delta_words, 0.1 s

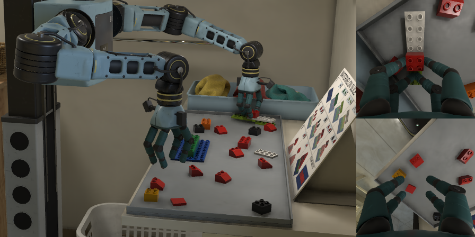R -11 459 1349, 0 100 0, 74 0 67, 42, tips 18 -30 131, 19 29 131, -19 30 131, -19 -29 131. L 265 518 2043, 2 100 2, -56 3 -83, 25, tips 19 19 130, 19 -22 130, -19 -6 130, -19 3 131. Base. Camera 559, 1 26 97, 100 -3 0

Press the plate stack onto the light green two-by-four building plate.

R right 0 open 1t500499500i500501500m500500500r500500500 L right 1 down 1 away 1 cw 1 tipleft 1 close 15t500474489i499541473m500536470r500462467 B500500500
